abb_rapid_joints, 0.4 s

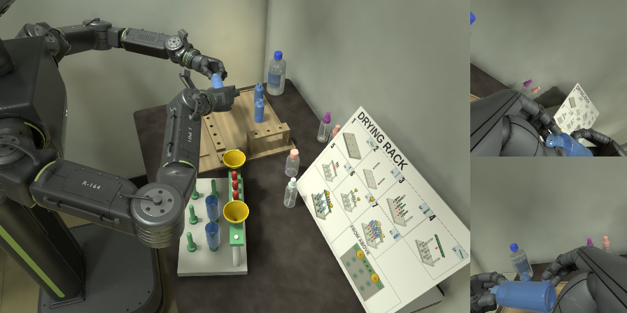R joints 82 37 -86 115 37 -43 122, 535 49 222, 7 82 -56, 100 -8 0, 46, tips 13 10 105, 20 69 106, 5 68 105, -9 34 55, -18 33 49. L joints 41 59 -50 105 141 -20 27, 541 128 219, -4 -100 7, -98 6 21, 12, tips 14 -25 105, 20 -49 106, 6 -49 106, -8 -35 48, -18 -34 44. Torso joints 639. Base. Camera 383 -762 875, 15 65 -75, 97 -24 -1
T_ROB_R: MoveAbsJ [81.8,37.2,-85.9,114.6,36.9,-43.5,122.3], vmax, fine, tool0;
T_ROB_R: g_MoveTo 46.2;
T_ROB_R: Set_thumb [12.7,9.6,104.6];
T_ROB_R: Set_index [20.4,68.6,105.6];
T_ROB_R: Set_middle [5.5,68.2,104.9];
T_ROB_R: Set_ring [-8.6,34.1,55.3];
T_ROB_R: Set_little [-18.2,33.3,49.3];
T_ROB_L: MoveAbsJ [40.9,59.0,-50.0,104.9,140.8,-20.1,27.3], vmax, fine, tool0;
T_ROB_L: g_MoveTo 12.1;
T_ROB_L: Set_thumb [13.6,-24.7,105.0];
T_ROB_L: Set_index [20.0,-49.3,105.6];
T_ROB_L: Set_middle [5.6,-49.3,105.5];
T_ROB_L: Set_ring [-8.2,-35.4,48.0];
T_ROB_L: Set_little [-18.2,-34.1,44.1];
Set_torso [638.5];
Set_base [0.0,0.0,0.0];

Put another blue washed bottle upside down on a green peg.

T_ROB_R: MoveAbsJ [82.7,37.0,-86.2,114.3,38.6,-43.4,121.1], vmax, fine, tool0;
T_ROB_R: g_MoveTo 30.6;
T_ROB_R: Set_thumb [12.8,16.9,104.6];
T_ROB_R: Set_index [20.4,59.0,105.7];
T_ROB_R: Set_middle [5.4,58.6,105.7];
T_ROB_R: Set_ring [-8.6,34.1,55.4];
T_ROB_R: Set_little [-17.2,32.3,50.3];
T_ROB_L: MoveAbsJ [40.9,59.0,-50.0,104.9,140.8,-20.1,27.4], vmax, fine, tool0;
T_ROB_L: g_MoveTo 0.0;
T_ROB_L: Set_thumb [14.2,-34.1,102.8];
T_ROB_L: Set_index [19.2,-44.6,103.8];
T_ROB_L: Set_middle [5.3,-44.2,103.5];
T_ROB_L: Set_ring [-8.2,-35.5,47.8];
T_ROB_L: Set_little [-18.1,-34.1,44.2];
Set_base [0.0,-0.1,0.0];
